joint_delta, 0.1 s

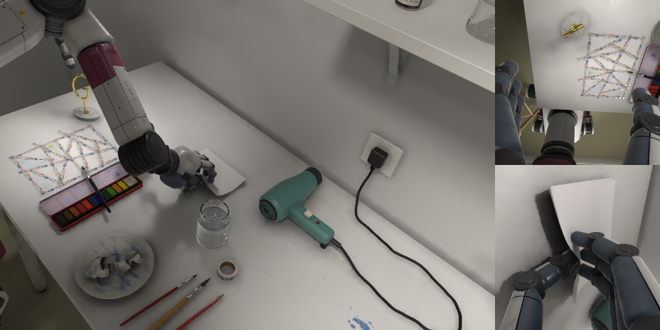R joints 136 -12 -50 115 -44 67 57, 666 -435 763, 70 2 -72, 72 1 70, 0, tips 0 -6 143, 23 2 145, 0 10 147, -23 5 146. L joints 147 7 84 94 120 86 -6, 528 -57 971, 0 0 -100, 0 -100 0, 126, tips 0 76 145, 23 -74 147, 0 -74 147, -23 -74 147. Torso joints 67. Camera 173 -947 1481, 58 45 -68, 69 -71 13

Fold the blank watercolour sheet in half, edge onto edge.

R533491485407220378724500t500501497i500508500m500499498r500504498 L498499499497500500498500
